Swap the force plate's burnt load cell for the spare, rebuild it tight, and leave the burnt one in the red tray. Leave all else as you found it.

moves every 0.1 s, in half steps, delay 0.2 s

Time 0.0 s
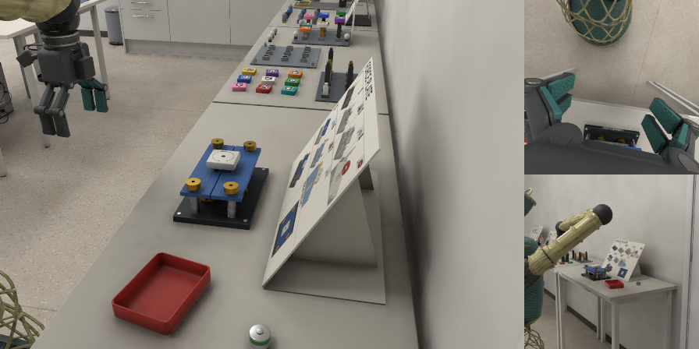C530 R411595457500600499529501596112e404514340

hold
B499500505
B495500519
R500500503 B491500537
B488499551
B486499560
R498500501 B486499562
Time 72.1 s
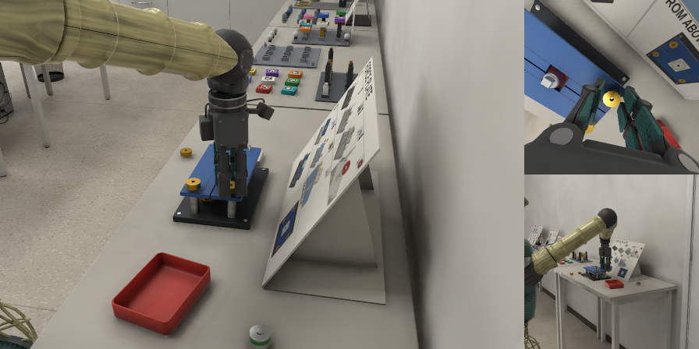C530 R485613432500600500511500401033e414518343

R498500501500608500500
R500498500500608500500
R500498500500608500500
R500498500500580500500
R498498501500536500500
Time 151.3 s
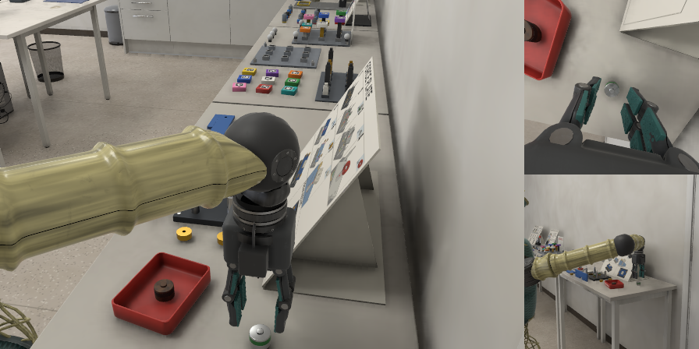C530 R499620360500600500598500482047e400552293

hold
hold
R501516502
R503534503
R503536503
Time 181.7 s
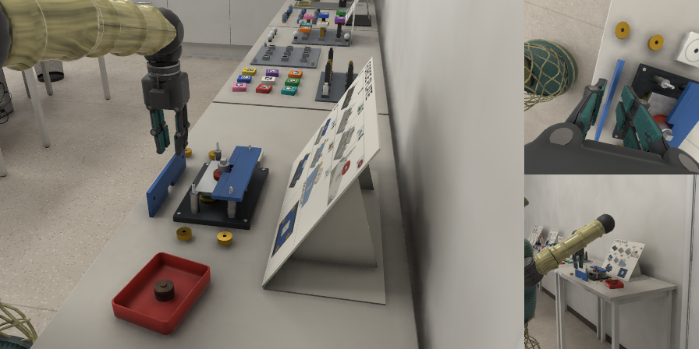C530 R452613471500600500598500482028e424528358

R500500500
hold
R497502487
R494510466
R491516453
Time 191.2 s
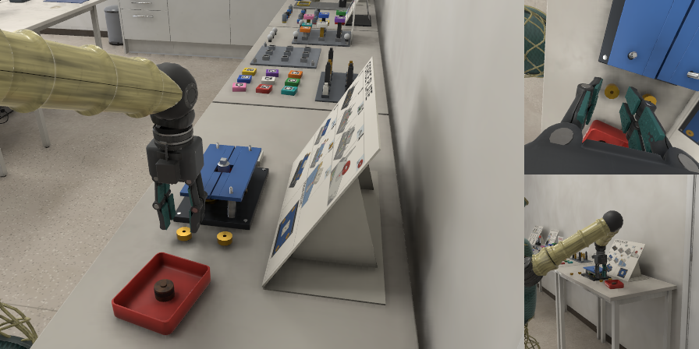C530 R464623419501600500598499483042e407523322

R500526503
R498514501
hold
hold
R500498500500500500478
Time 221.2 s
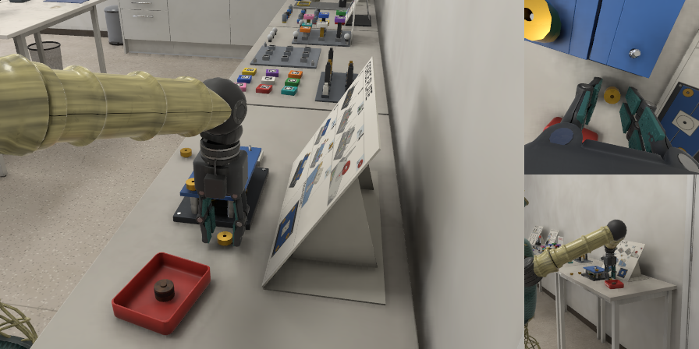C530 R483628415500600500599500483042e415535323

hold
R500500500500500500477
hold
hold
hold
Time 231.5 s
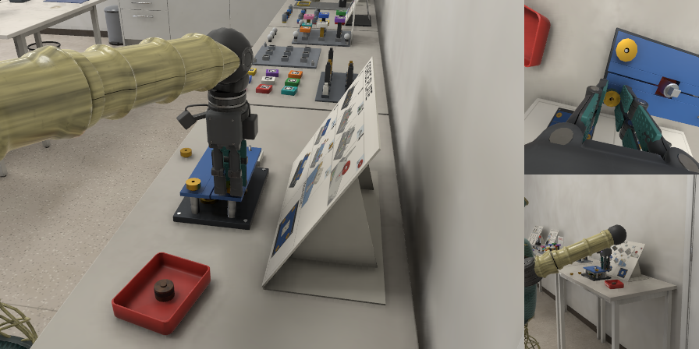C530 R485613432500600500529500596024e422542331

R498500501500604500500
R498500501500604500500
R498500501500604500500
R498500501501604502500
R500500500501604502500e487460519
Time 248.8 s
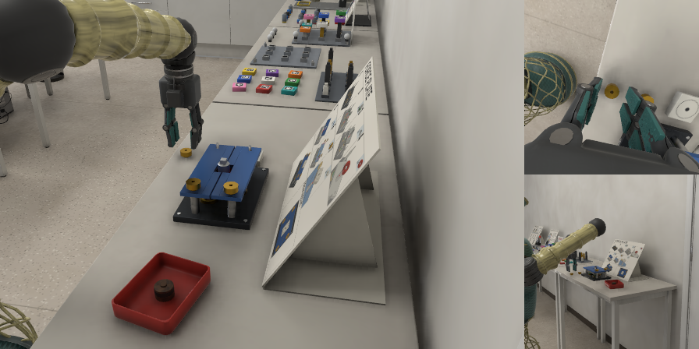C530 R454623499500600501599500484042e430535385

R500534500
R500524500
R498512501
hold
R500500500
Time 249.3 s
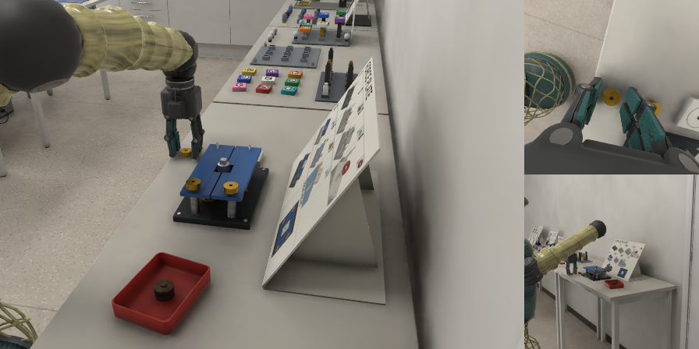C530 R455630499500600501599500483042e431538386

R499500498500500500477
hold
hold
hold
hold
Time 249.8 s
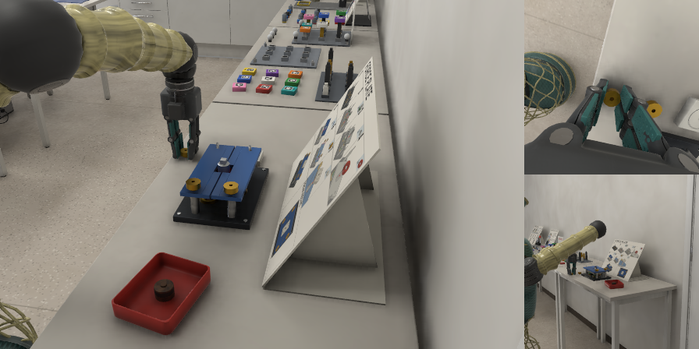C530 R455630499500600501599500483024e431538386

R500500500500500500493
R500500500500500500504
hold
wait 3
R500482500
R500462500499492498500
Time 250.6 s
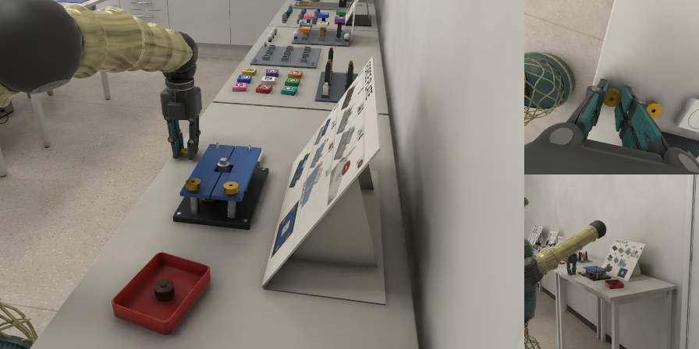C530 R455630499500600501599500483023e431538386

R500446500499458498500
R498440501500422500500
R500440500500404500500
R503440497499402498500
R511444491499402498500
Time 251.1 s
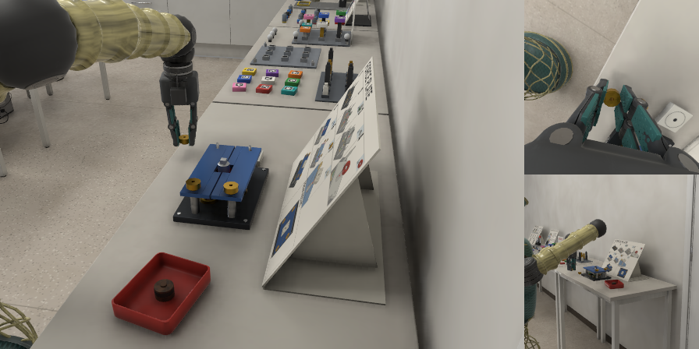C530 R454620499500600501599500515023e431537384

R518452481497402500500
R532470470498402501500
R540486463500404500500
R541496459500406500500
R541498459499406498500
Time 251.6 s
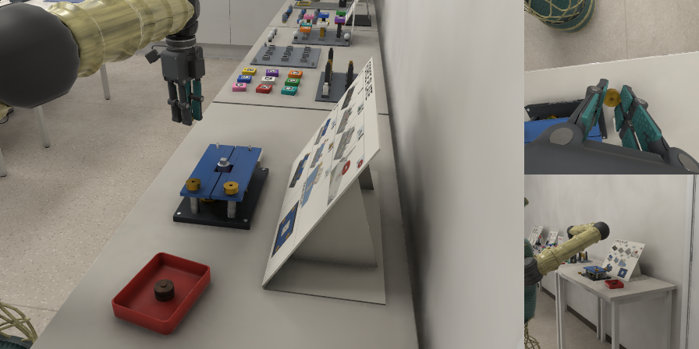C530 R459606495500600500547500588023e432541378

R540500460499406498500
R540500460499408498500
R540504460499412498500
R537508463499414498500
R524512476499436498500
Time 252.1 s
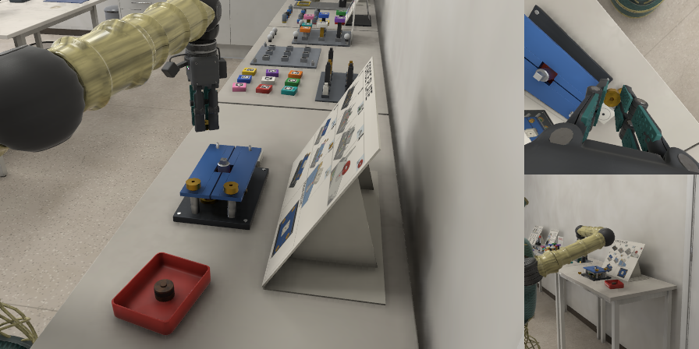C530 R470606484499600500461500592023e435550369

R511512491500472500500
R500510500500494500500
R498508501
R500506500
R500502500
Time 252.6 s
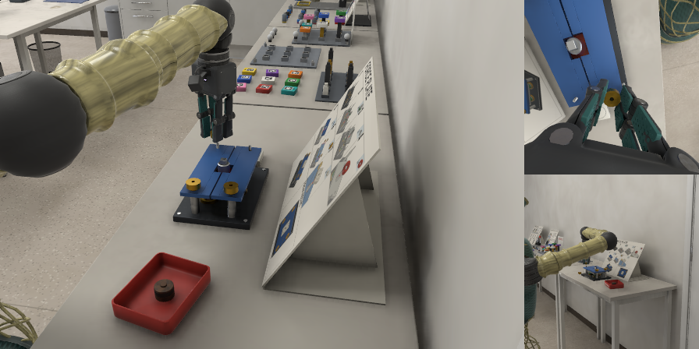C530 R475609478500600500424500566023e436555365

hold
hold
R498502501
R498506501
R500510500
R500512500
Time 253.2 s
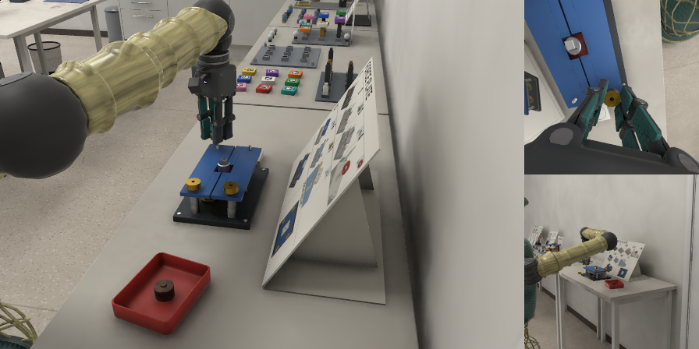C530 R475610478500600500425500566023e436555365

R500512500
R498512501500506500500
R498508501500544500500
R498502501501584502500
R497502500500602500500
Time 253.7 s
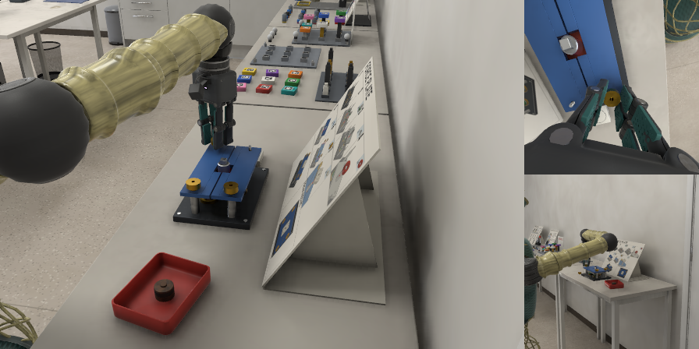C530 R476613478500600500426500567023e436557365

R497502500501604502500
R498502501501604502500
R498502501501604502500
R498502501501604502500
R498502501501604502500
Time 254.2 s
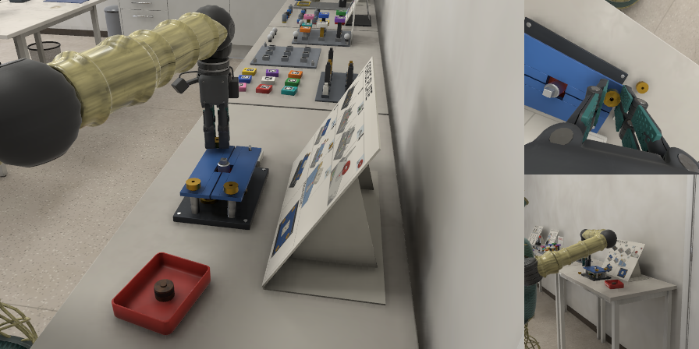C530 R476613478500600500507500600023e435551365

R498502501501604502500
R497502503500606500500
R497500503500606500500
R498500501501604502500
R498500501501604502500
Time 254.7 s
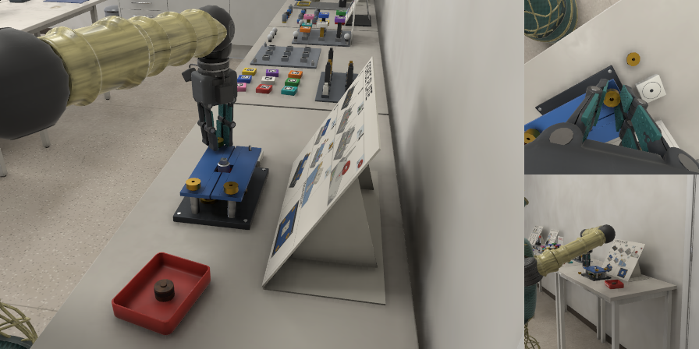C530 R476613478500600500587500548023e432543367

R498500501501604502500
R497500503501604502500
R497500503501604502500
R497500503501604502500
R498502501501604502500
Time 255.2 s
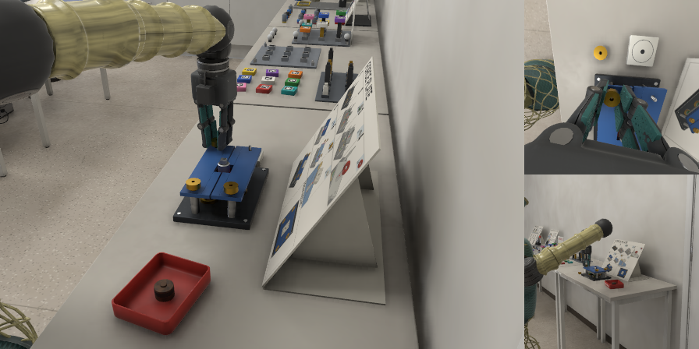C530 R476613478500600500588500453023e429534369

R498502501501606502500
R498502501501608502500
R498502501501608502500
R497502503501610502500
R497502503501610502500
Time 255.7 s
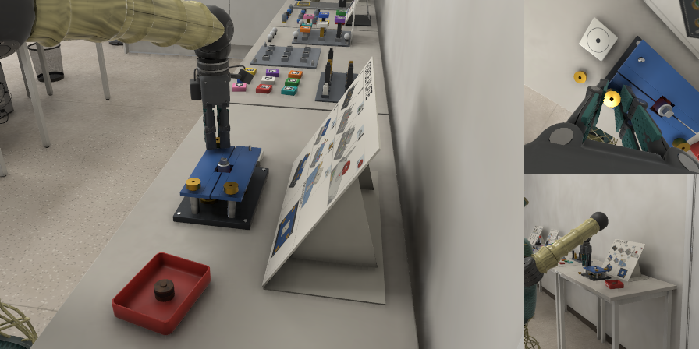C530 R476613478501600500508500400023e424524374

R498502501501610502500
R498502501500610500500
R498502501498610501500
R498502501498598501500
R498502501500558500500
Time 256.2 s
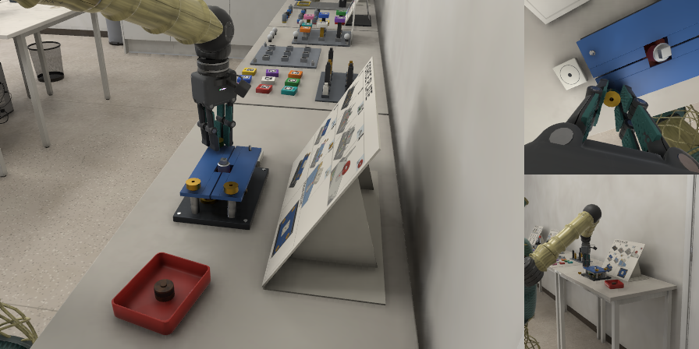C530 R476613478500600500418501443023e417512383

hold
R498502501500502500500
hold
R500500500
hold
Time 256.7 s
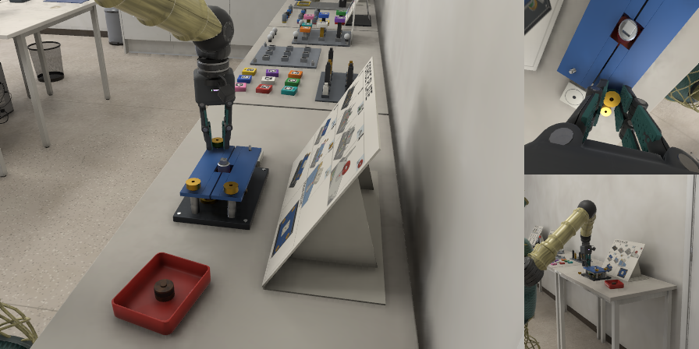C530 R476613478500600500401500487023e413507388

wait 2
R498500501500494500510
R497502503500482500500
R497502503500446500500
R500500500500410500500
R502500499500394500500
R500500500500392500500
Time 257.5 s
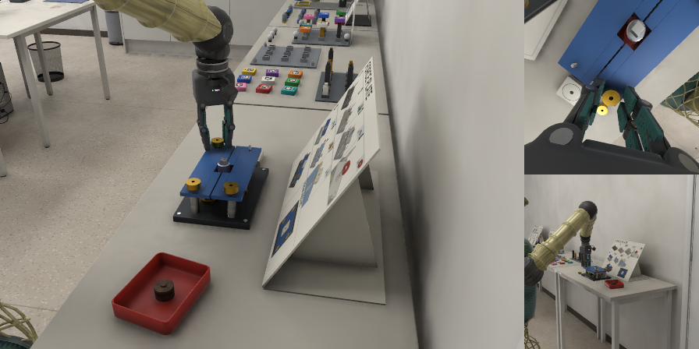C530 R475613479500600500406500467033e415509386

R500498500499392498500
R500500500499392498500
R500500500500392500500
R498502501500390500500
R500500500500390500500
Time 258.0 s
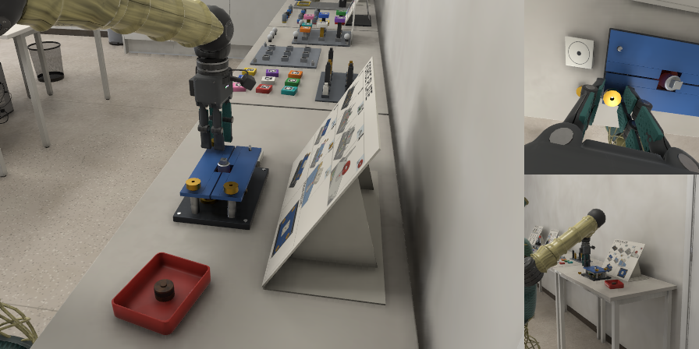C530 R475613478501600500478500402033e423521376

R500500500500392500500
R500500500500394500500
R500500500499396498500
R498500501499396498500
R498500501500396500500
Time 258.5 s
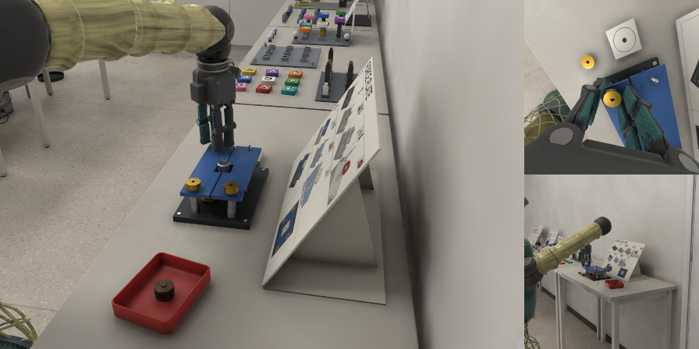C530 R475613478500600500573500431033e429533370

R500500500500396500500
R500502500500398500500
R500500500499398498500
R500500500499396498500
R500500500500396500500
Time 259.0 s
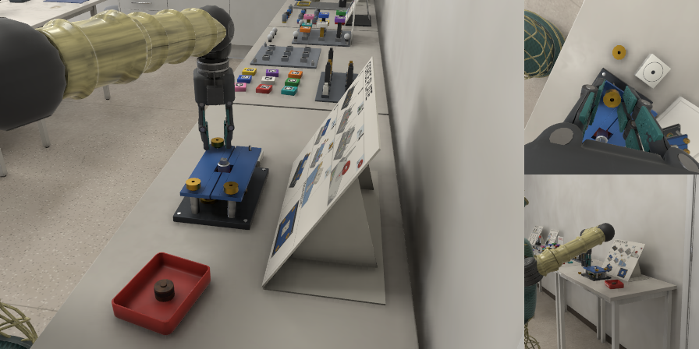C530 R475613478500600500597500523033e432543367

R498502501500396500500
R500500500499396498500
R498500501499396498500
R498498501500398500500
R500500500500398500500
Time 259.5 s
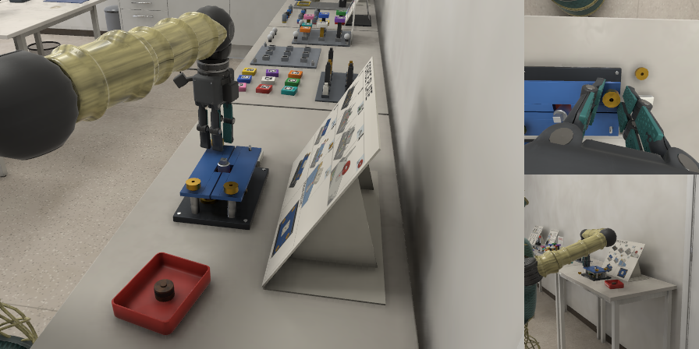C530 R475613478500600500535500594033e435550365

R500500500499414498486
hold
R498500501500512500500
R498500501501562502500
R498500501501592502500
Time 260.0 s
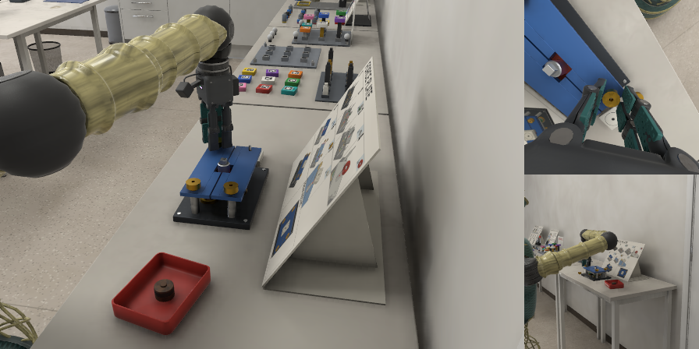C530 R476613478500600500459500591025e436555365

R498500501500604500500
R498500501501604502490
R498500501501604502500
R498500501501604502500
R498500501500604500500
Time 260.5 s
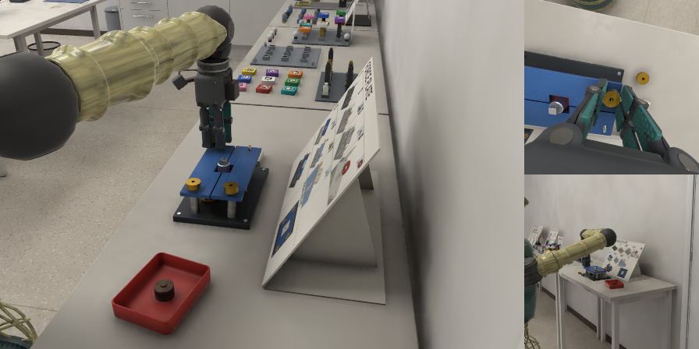C530 R476613478500600500537500593025e434549366

R498500501500604500500
R498500501501602502500
R498500501501602502500
R497500503501604502500
R497500503500604500500
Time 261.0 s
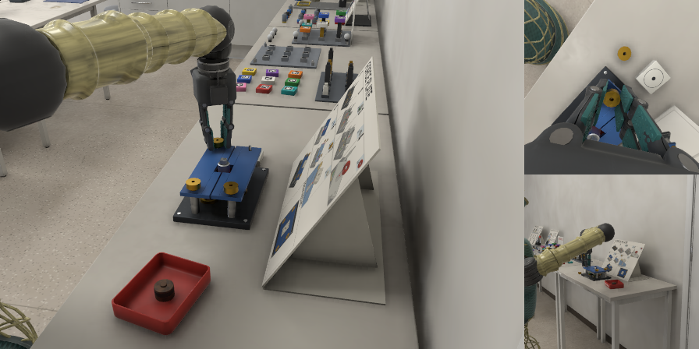C530 R476613478500600500598500520024e432541367

R497500503500604500500e488472510
R497500503501604502500
R497500503501604502500
R497500503501606502504
R497500503501608502500
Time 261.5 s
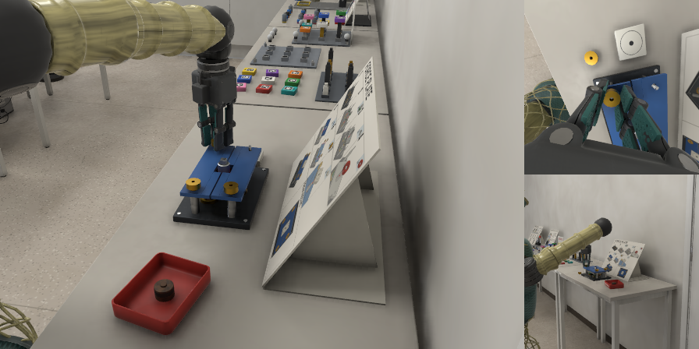C530 R476613478500600500571500429024e428533370

R497500503501610502500
R497500503500610500500
R497500503500608500500
R497500503501608502500
R497500503501608502500
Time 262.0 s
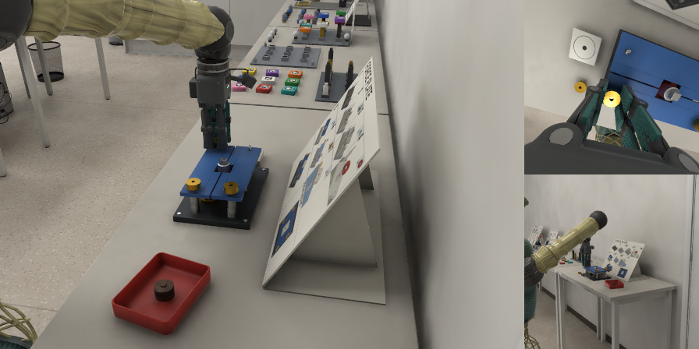C530 R476613478501600500476500403024e423522375

R497500503501610502500
R497500503498608501510e465452546
R497500503498576501509
R498498501500526500500
R500500497500472500500
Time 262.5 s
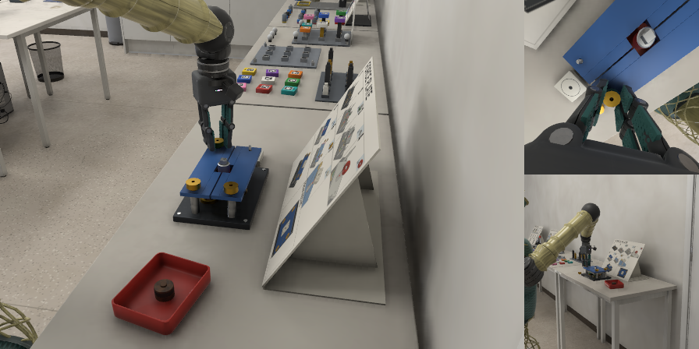C530 R476613478500600500404500471027e415510385

R500500497500424500500
R501500502500398500500
R501500502500390500500
R500500500499390498500
R500500500499392498500
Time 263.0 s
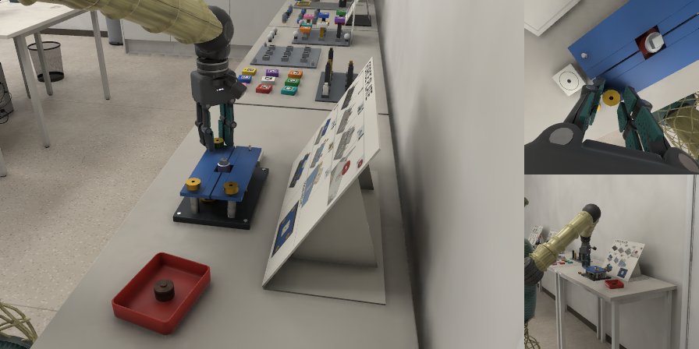C530 R475613479500600500420500440033e418514381

R500500500500392500500
R500500500500392500500
R500500500500392500500
R498500501500390500500
R498500501500392500500
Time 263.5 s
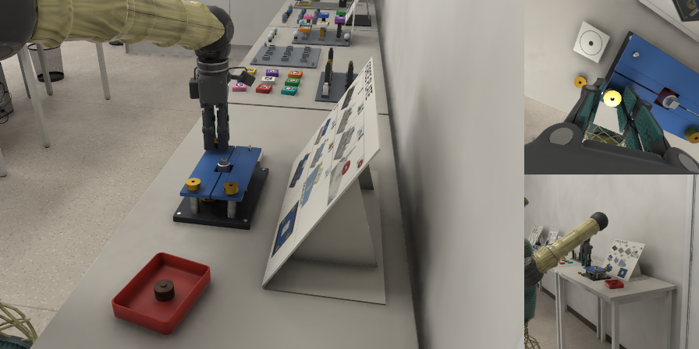C530 R476613478500600500511500401033e425526373

R499500498500396500500
R500500500500396500500
R500502500499396498500
R500500500499396498500
R498500501500396500500
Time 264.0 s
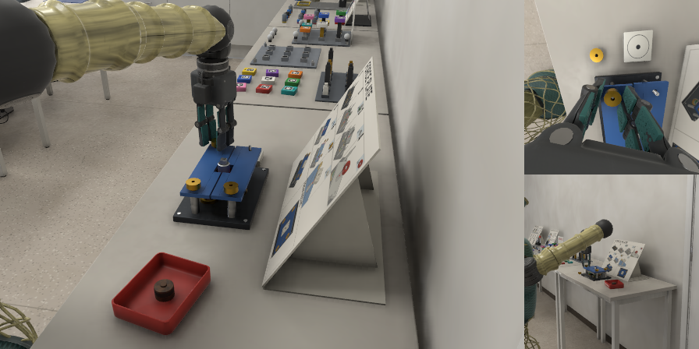C530 R475613478500600500590500457033e430537368

R500500500500398500500
R500502500500398500500
R500500500499396498500
R498500501499396498500
R498500501500396500500
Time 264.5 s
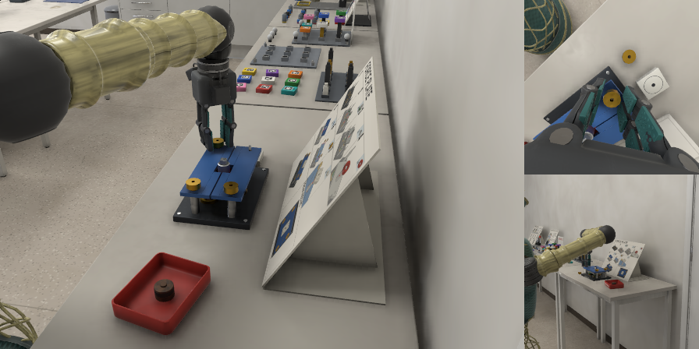C530 R475613478500600500586500552033e433546366

R500500500500396500500
R500500500499396498500
R500500500499398498500
R500500503500402500500
R500500500500436500500
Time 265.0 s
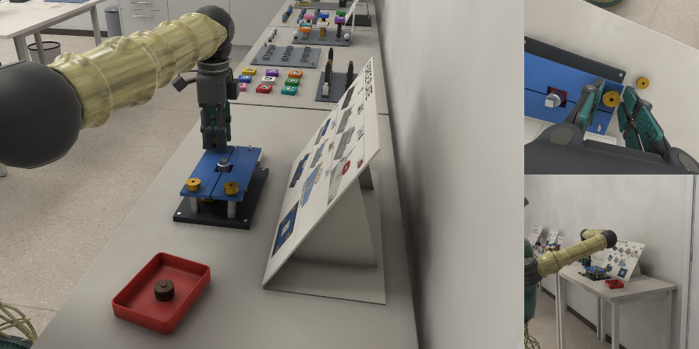C530 R475613478500600500504500600033e435553365

R500500500500476500500
hold
R498500501500500500486
hold
hold
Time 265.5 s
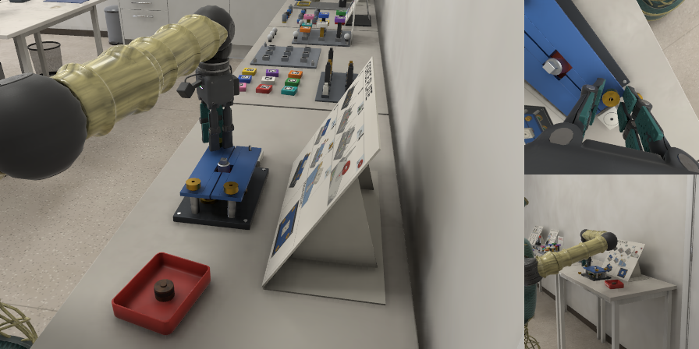C530 R476613478500600500457500590033e436556365

hold
hold
R498498501500500500492
hold
hold
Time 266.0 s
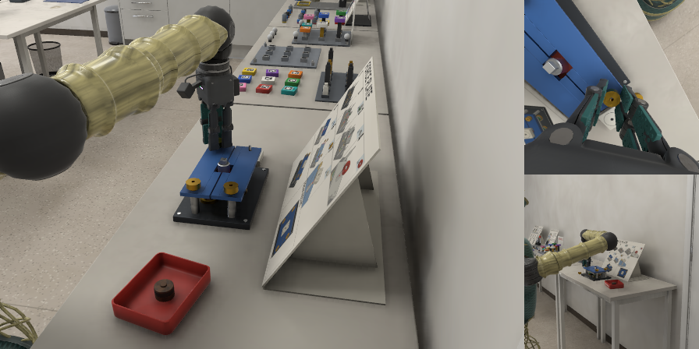C530 R476613478500600500457500590024e436556365

R498498501500544500500
R498498501500588500500
R498498501500604500500
R498498501500606500500
R498498501501604502500
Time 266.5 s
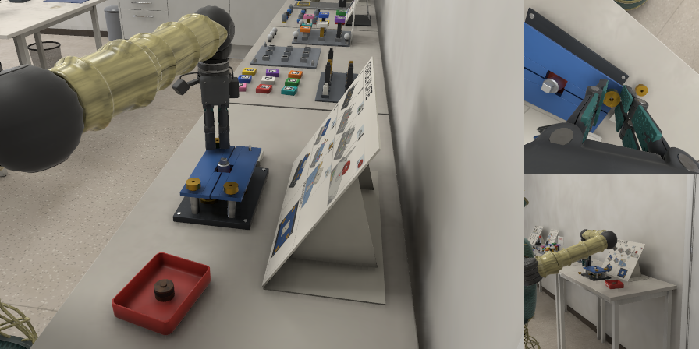C530 R476613478500600500498500600024e436553365

R498498501501604502500
R498498501501604502500e494478505
R497498503500604500500
R497498503501604502500
R497498503501606502500
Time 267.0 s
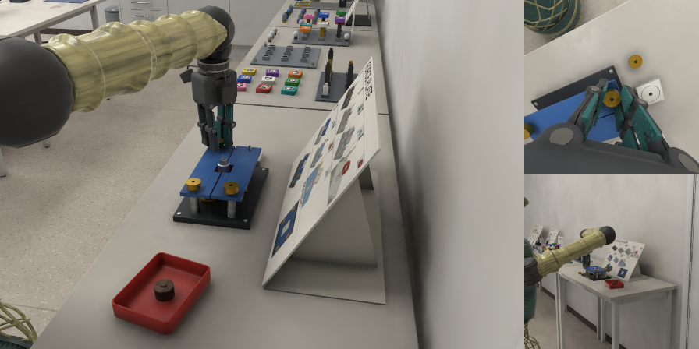C530 R476613478500600500583500556024e433546366

R498498501501606502500
R497498503501604502504
R497498503500604500500
R497498503501604502500
R497498503501604502500
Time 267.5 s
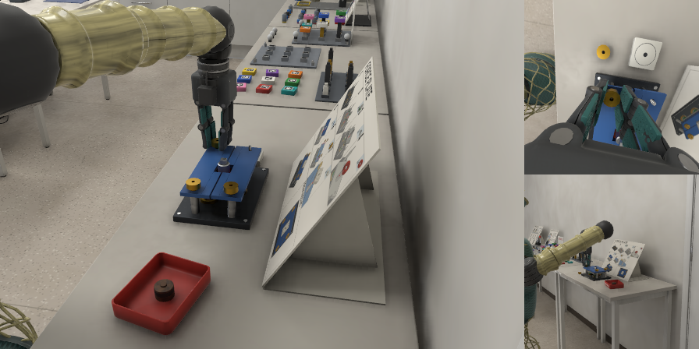C530 R476613478500600500592500461024e431538368

R497498503501604502500
R497498503501606502500
R497498503501608502500
R497498503501608502500
R497498503501608502500
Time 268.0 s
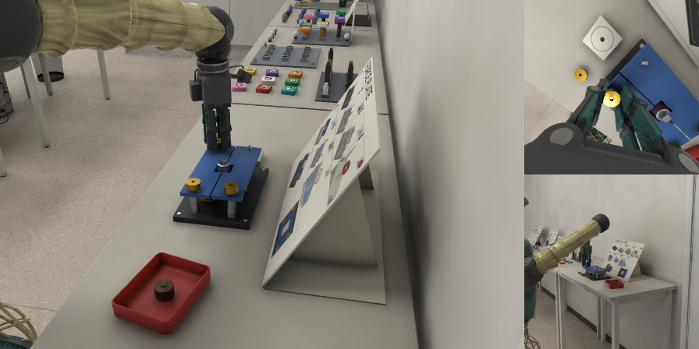C530 R476613478501600500517500401024e426528372

R497500503501610502500
R497500503500610500500
R497500503500610500500
R497500503501610502500
R497500503500594503510
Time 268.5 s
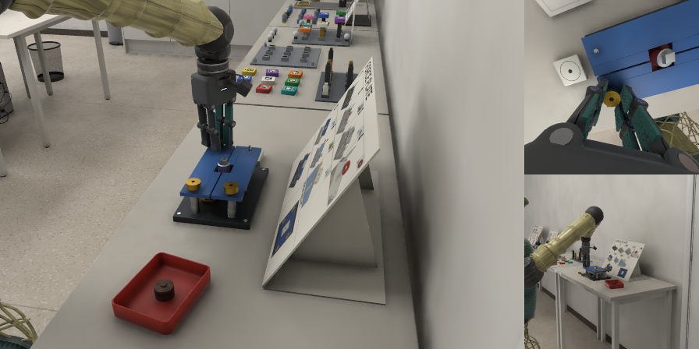C530 R476613478501600500424501435024e420516379

R497500503498548501509
R497498503500494500500
R500498497500440500500
R502500496500404500500
R500502500500392500500
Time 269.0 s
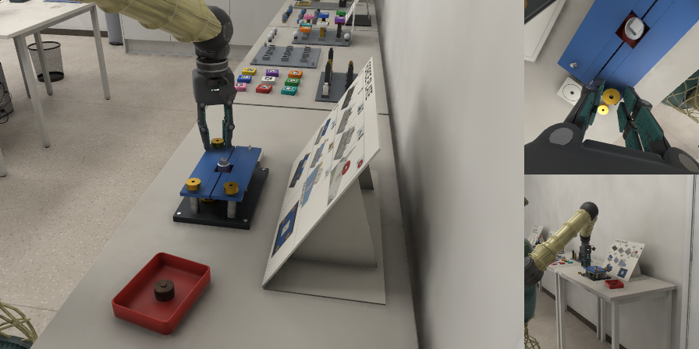C530 R475613479500600500404500472033e415510385

R500500503499392498500
R498500501499392498500
R500500500500392500500
R500500500500390500500
R502500499500390500500
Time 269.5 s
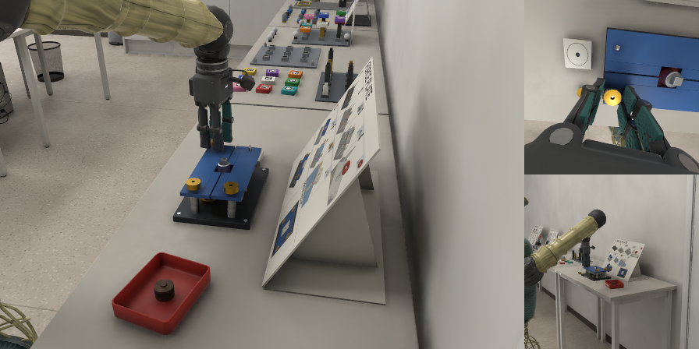C530 R475613479500600500473500404033e423521376

R500500500500392500500
R500500500500392500500
R500500500499394498500
R498500501499396498500
R498500501500396500500
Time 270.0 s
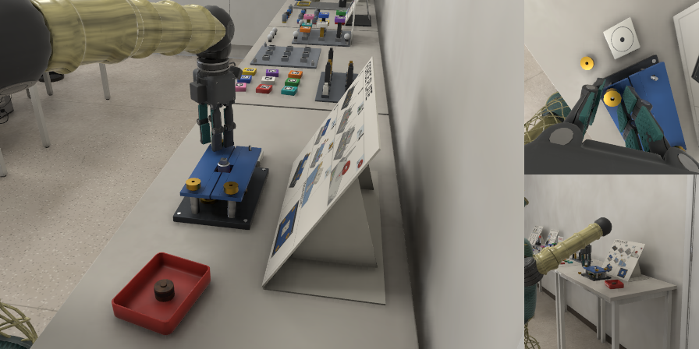C530 R476613478500600500569500428033e429533370

R500500500500396500500
R500502500500398500500
R500500500499398498500
R498500501499396498500
R500500500500396500500
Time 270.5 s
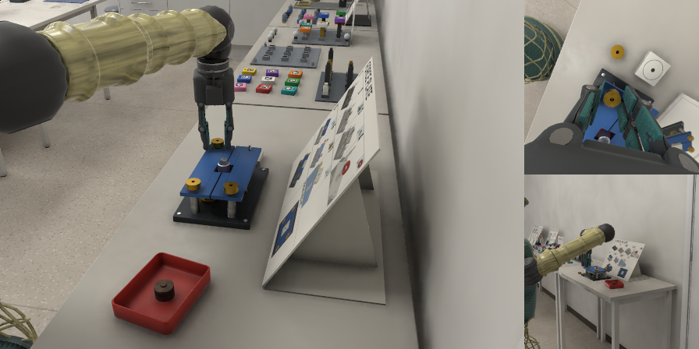C530 R475613478500600500598500518033e432542367

R500500500500396500500
R500500500499396498500
R498500501499398498500
R498500501500398500500
R500500500500396500500
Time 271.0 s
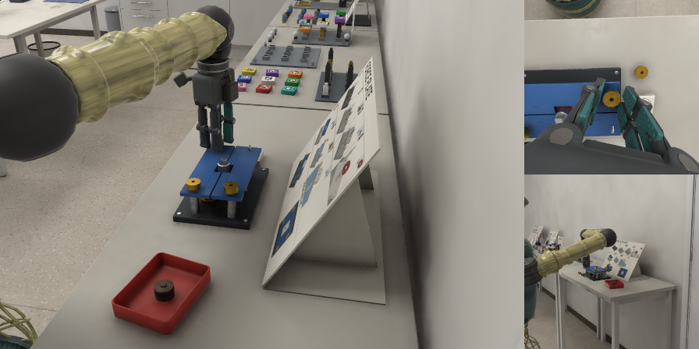C530 R475613478500600500539500592033e435550365

R500500500499396498500
R500500500499422498486
R498500501500470500500
R498500501500524500500
R498500501500570500500
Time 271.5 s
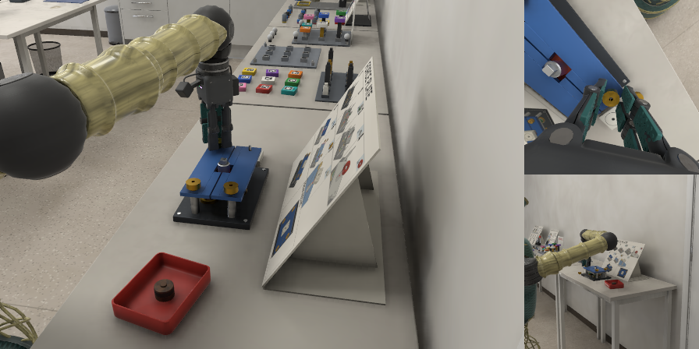C530 R476613478500600500458500591025e436555365

R498500501501594502500
R498500501501602502500
R498500501501604502490e495482504
R498500501501602502500
R498500501501602502500
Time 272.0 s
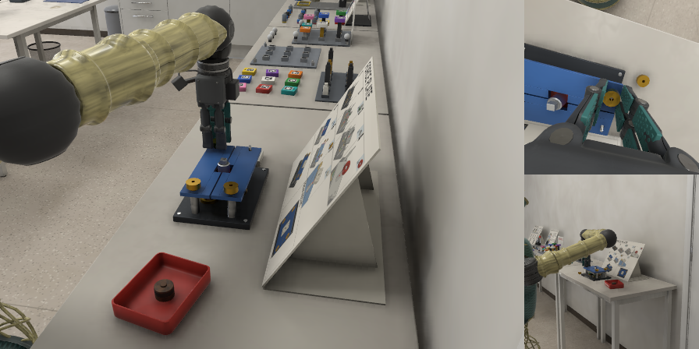C530 R476613478500600500530500595025e435551365

R498500501501602502500
R498500501500602500500
R498500501500602500500
R498500501501604502500
R498500501501604502500
